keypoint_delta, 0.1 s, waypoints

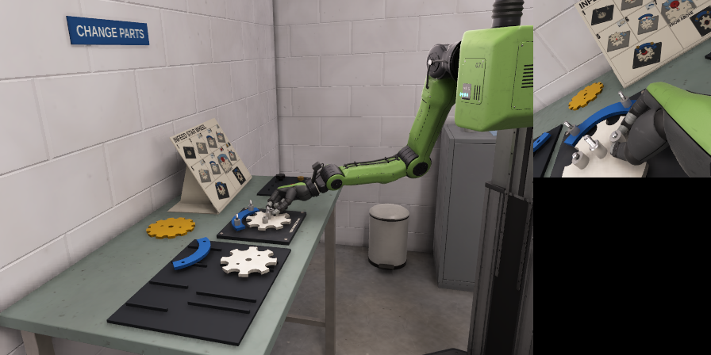R -5 475 1213, -60 49 -63, -70 4 71, 4, tips 15 33 125, 16 60 125, 7 45 63, -10 43 56. Base. Camera 512, -1 29 96, 100 5 0

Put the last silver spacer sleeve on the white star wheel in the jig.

R499499500498504504504504497t500501499i500499500m500500500r500500500 B500500500
